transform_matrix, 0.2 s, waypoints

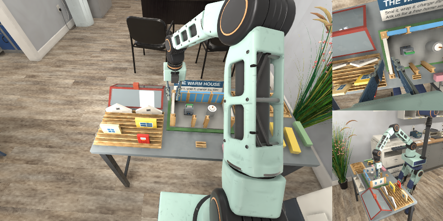R 564 148 143, -1 1 -100, 10 -100 -1, 28. Base. Camera -4 141 729, 63 5 -78, 7 -100 0
matrix: 0.995 0.096 -0.006 0.564 0.096 -0.995 0.006 0.148 -0.005 -0.006 -1.000 0.143; gripper: 0.028
base: 0.000 0.000 0.000

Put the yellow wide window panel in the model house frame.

matrix: 0.925 0.381 -0.006 0.543 0.381 -0.925 0.003 0.171 -0.004 -0.005 -1.000 0.161
base: 0.000 0.000 0.001
